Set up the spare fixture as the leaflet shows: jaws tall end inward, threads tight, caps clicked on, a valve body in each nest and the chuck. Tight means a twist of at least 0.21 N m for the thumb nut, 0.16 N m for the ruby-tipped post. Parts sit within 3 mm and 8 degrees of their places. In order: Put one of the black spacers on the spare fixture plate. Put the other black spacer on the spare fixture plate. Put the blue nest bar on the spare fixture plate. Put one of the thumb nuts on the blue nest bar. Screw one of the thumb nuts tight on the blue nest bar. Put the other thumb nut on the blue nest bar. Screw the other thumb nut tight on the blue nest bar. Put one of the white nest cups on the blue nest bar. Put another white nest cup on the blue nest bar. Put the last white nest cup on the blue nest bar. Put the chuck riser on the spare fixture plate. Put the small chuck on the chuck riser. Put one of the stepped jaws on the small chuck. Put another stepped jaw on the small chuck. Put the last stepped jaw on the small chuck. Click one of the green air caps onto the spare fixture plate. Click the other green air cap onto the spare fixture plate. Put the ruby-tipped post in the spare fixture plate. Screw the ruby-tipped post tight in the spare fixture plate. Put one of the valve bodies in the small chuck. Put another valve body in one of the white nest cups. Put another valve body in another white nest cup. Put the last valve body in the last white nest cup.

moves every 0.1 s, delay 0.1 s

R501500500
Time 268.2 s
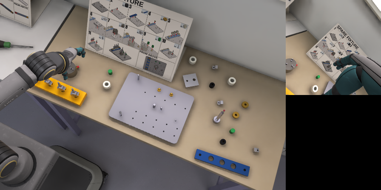C568 R443716367500600500544500590080t513490603i518589604m503589605e380671285

B501498500
B502491500
B505482500
B508472500
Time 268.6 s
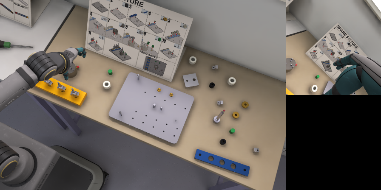C568 R446716366501600500544500590080t513490603i518589604m503589605e384671284

B511463500
B513455500
B514448500
B516441500
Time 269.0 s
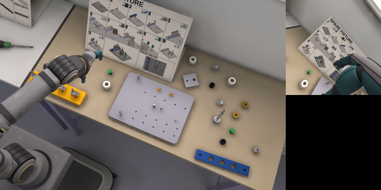C568 R461716363500600500544500590080t513490603i518589604m503589605e396671282

B518436500
B519432500
B520429500
B520428500
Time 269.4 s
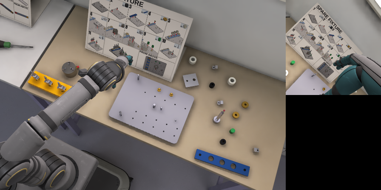C568 R487716358500600500544500590080t513490603i518589604m503589605e421671278

B520428500
B520429500
B519431500
B518435500
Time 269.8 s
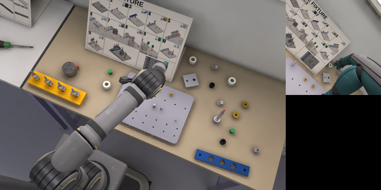C568 R521716352500600500544500590080t513490603i518589604m503589605e458671271

B517440500
B515446500
B513453499
B511461499
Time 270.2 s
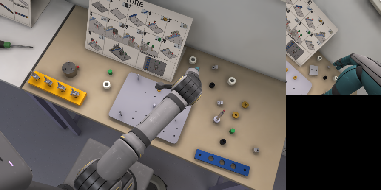C568 R544716348500600500544500590080t513490603i518589604m503589605e481671266

B509470500
B506480500
B503490500
hold
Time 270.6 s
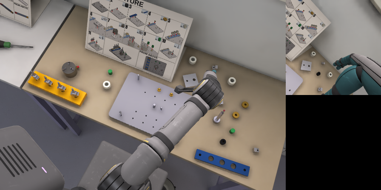C568 R553716346500600500544500590080t513490603i518589604m503589605e490671265

hold
hold
hold
R501501501t500501500
R503503503500501500500t500506501i500494501m500494500
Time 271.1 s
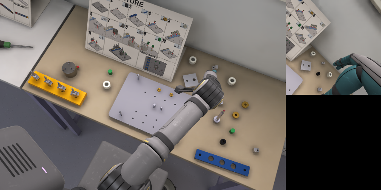C568 R553716346500600500544500590080t513490603i518589604m503589605e490671265

R506508507500502500500t500511501i500489501m500488500
R510513512500504500500t500515501i500488501m500488500
R514519517500505500500t500513500i500489500m500488500
R518525522500507500500t500511500i500489500m500488500
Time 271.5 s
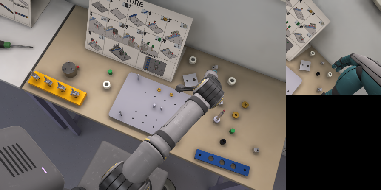C568 R554718348500600500546500589066t513500605i518578606m503579605e491671266

R521530525500508500500t500505500i500490500m500488500
R523534529500509500500t500506500i500496500m500495500
R525535531500510500500t500501500
R526537532500510500500t500511499i500493499m500497499
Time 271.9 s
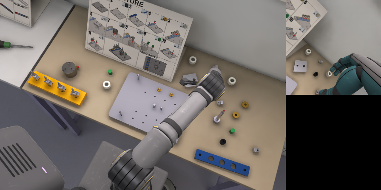C568 R561728356500600500554500584043t513511605i518567606m503567605e498672277

R526538532501511500500t500501500i500497500m500498500
R526538532501511499500t500509499i500494499m500496499
R526537532501511499500t500498500i500501500m500500501
R526538531500510499500
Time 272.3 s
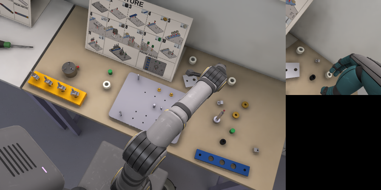C568 R568739366499600500563501578035t513516604i518563605m503564605e504674286

R524541529500509500500m500501500
R518544523500507500500
R512546515501505499500i500501500
R506543508
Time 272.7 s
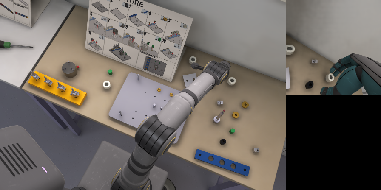C568 R576752375499600499571501571037t513514604i518564605m503565605e511680298

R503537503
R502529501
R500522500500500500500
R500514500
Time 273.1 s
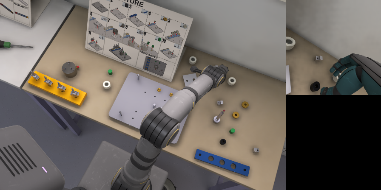C568 R577766377500600500572500569038t513514604i518565605m503565605e514684304

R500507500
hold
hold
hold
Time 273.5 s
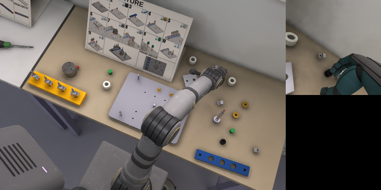C568 R577768377500600500572500569038t513514604i518565605m503565605e514685305

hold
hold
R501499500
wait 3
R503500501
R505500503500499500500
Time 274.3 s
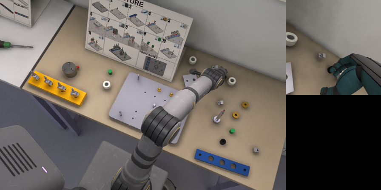C568 R578768377500600500572500569038t513514604i518565605m503565605e514685305

R508500505
R511500507500498500500
R514500510500497500500
R518500513500497500500
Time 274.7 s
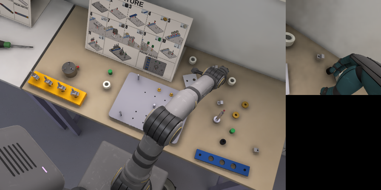C568 R580768379500600500572500570038t513514604i518565605m503565605e516686305

R521500514500496500500
R522501515500496500500
R521504514501496500500
R519508513501497500500
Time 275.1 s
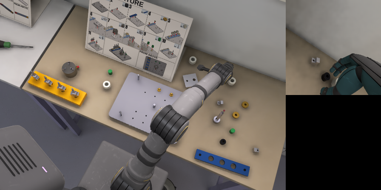C568 R586768383500600499569500573038t513514604i518565605m503565605e522691308

R514514510501498500500
R509518507500498500500
R505519503
R502517501
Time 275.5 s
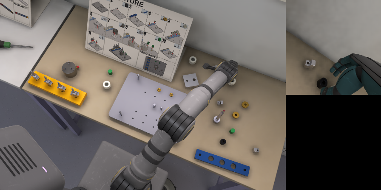C568 R591773387500600500566500575038t513514604i518565605m503565605e527698311

R500514500
R500511500
R500507500
hold
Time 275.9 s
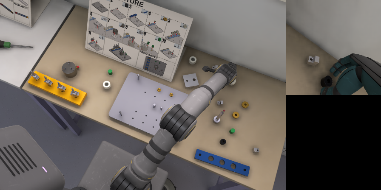C568 R591777387500600500566500575038t513514604i518565605m503565605e528699311

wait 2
Rt500503500i500498500m500498500
Rt500505500i500495500m500496500
Rm500496500
Rt500504500i500495500m500496500
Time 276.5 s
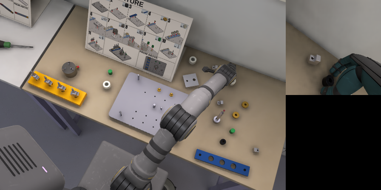C568 R591778387500600500566500575034t513516604i518563605m504563605e528700311

Rt500504500i500496500m500496500
Ri500496500m500496500
Rt500504500i500496500m500496500
Rt500504500i500495500m500496500
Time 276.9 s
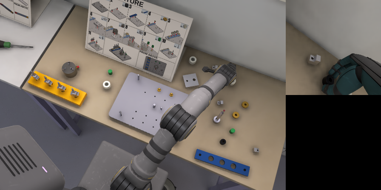C568 R591778387500600500566500575024t513521604i518557605m504558605e528700311

Rt500504500i500495500m500496500
Rt500502500i500495500m500496500
Rt500499500i500501500m500496500
Rm500496501
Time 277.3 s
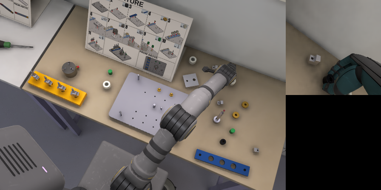C568 R591778387500600500566500575018t513523605i518553606m504553605e528700311

Rm500496500
Rt500502500i500498500m500500499
Rt500508498i500494498m500499498
Rt501512497i500492498m500499499
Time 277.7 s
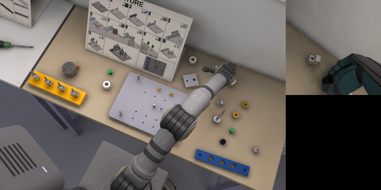C568 R591778387500600500566500575018t513522605i518554606m504550605e528700311

Rt501510497m500498499
R500498500t501510497m500497499
R500494500t501511497i499491497m500496499
R500488500t501513497i499490497
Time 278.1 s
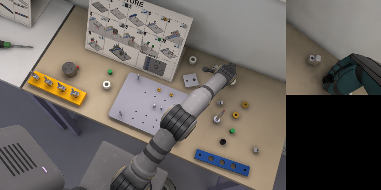C568 R591778387500600500566500575014t513525604i518553605m503550605e528700311

R500481499t502513496
R500475499t502514496i499489497
R499469499i499489496m500496498
R493465497t502514496
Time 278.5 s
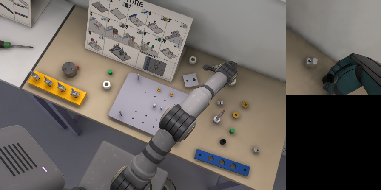C568 R591773387500600500566500575013t513525604i518553606m503550605e527698310

R483464493t502515495
R472469487i499488496
R463478483t502516495m501497499
R457486480t502517494i499487495
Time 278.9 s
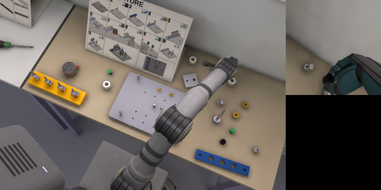C568 R587762385500600500566500575013t513525604i518553605m503549604e523691307

R453492479t502519494i499485495m501496499
R452493479
R451494479
R452494479i499485494m500495498
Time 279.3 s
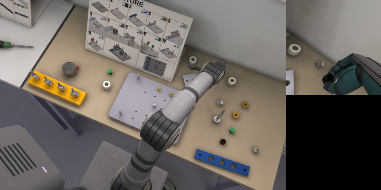C568 R573758379501600500566499575013t512526604i518553606m504549605e512681300

R452495480
R453495480
R452495481
R452495484
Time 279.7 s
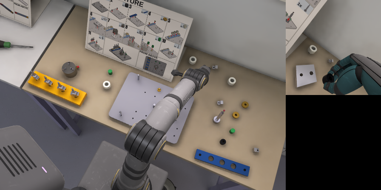C568 R555756371501600500566499575012t512526604i518553605m503549605e501674289

R451495489
R450496496
R449496503
R450498509
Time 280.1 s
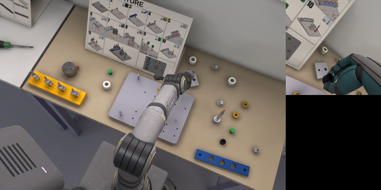C568 R541755368500600500566500575012t512526604i518553605m503549605e497672282

R451499515
R452500519t504519493m500497498
R452500521
R452500521
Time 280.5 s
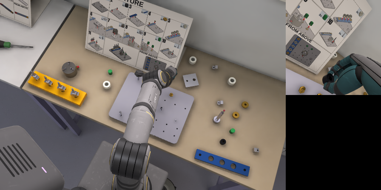C568 R525754372500600500566500575012t512526604i518553605m503548605e495672281

R452501521
R455501520
R459501518
R467504515
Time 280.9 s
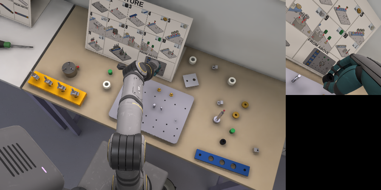C568 R507755379500600500566500575012t513526604i518553605m503548604e492673288

R477510510
R487515506
R494515503
R498511501
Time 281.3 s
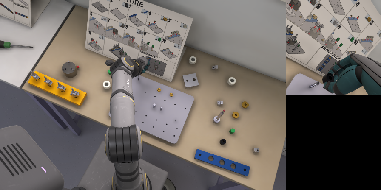C568 R500757382500600500566500575012t513526604i518553605m503548604e491674291

hold
hold
Ri499484494m501498500
hold
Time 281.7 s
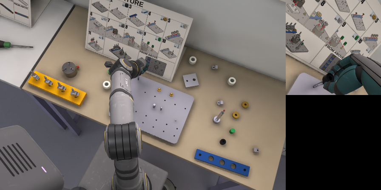C568 R499760383500600500566500575012t513526604i518553605m503548604e490675293

hold
R501501499501500501500
R500503498503500501500
R500504497504500502500
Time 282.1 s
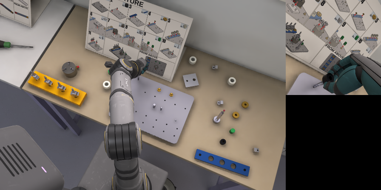C568 R499760383500600500566500575012t513526604i518553605m504549605e490675292

R499504496
R500502497502500502500
hold
hold
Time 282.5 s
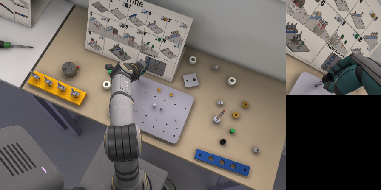C568 R499762382498600504566499575012t513526604i518553605m504549605e490674291

R501500500
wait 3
R501501500499500499500
R501502501498500498500
R500503501
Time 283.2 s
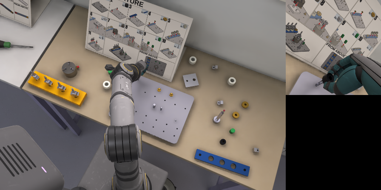C568 R499762381498600504566499575012t513526604i518553605m504549605e490674291

R500504501
R501505500500500499500
R501505500
R501506500
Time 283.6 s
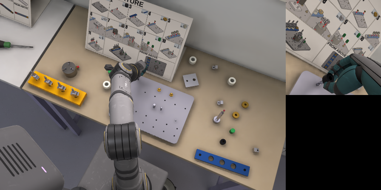C568 R498763382499600502566499575012t513526604i518553605m504549605e490675293

R501508500
R501509500
R501511500
R501511500
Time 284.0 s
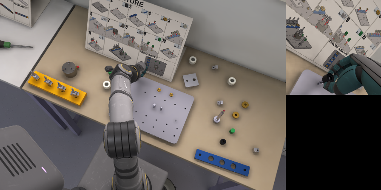C568 R499766382500600502566498575012t513526604i518553605m504549605e490676294

R501512500
R501511500
R501511500
R501510500
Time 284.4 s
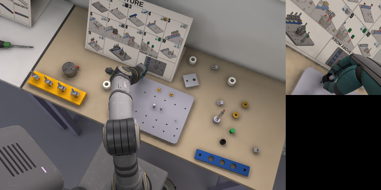C568 R499770382500600502566498575012t513526604i518553605m504549605e489676296

R501509500
R501507500
R501505500
R501503500
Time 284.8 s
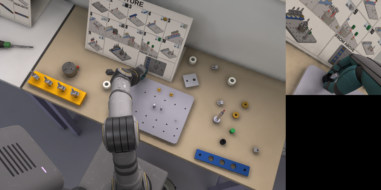C568 R499773382500600502566498575012t513526604i518553605m504549605e489677298

hold
hold
hold
Rt502509497i499491497m500499499
Rt500499500i500499500m500499500
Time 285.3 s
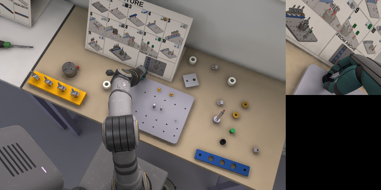C568 R499773382500600502566498575012t513526604i518553605m504549605e489677298

Ri500501500m500501500
Rt500499500i500502500m500502500
Rt500499500i500502500m500503500
Rt500498500i500503500m500504500
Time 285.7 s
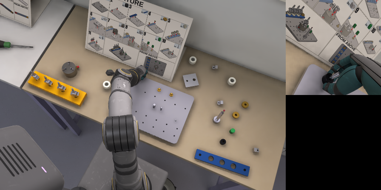C568 R499773382500600502566498575016t513524604i519555606m504550605e489677298

Rt500492500i500508500m500511500
Rt500491500m500512500
Rt500494500
Ri499502499
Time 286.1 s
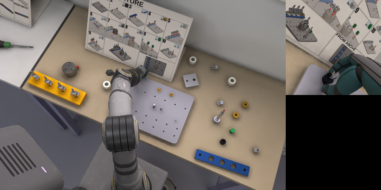C568 R499773382500600502566498575033t513517604i519563606m504561605e489677298

hold
Ri499500500
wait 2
R501496500
R501491500
